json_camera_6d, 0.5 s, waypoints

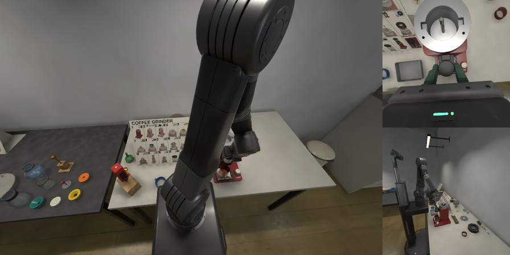R 193 141 699, -2 36 93, 100 -6 5, 40. Base. Camera 817, 0 -69 -72
{"arm": {"position": [0.193, 0.141, 0.699], "rotation": [-0.076, -0.930, 0.360, 0.997, -0.062, 0.050], "gripper": 0.040}, "base": [0.000, 0.000, 0.000]}

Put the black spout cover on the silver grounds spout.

{"arm": {"position": [0.193, 0.143, 0.701], "rotation": [-0.084, -0.929, 0.360, 0.996, -0.068, 0.057], "gripper": 0.050}, "base": [0.000, 0.000, 0.000]}
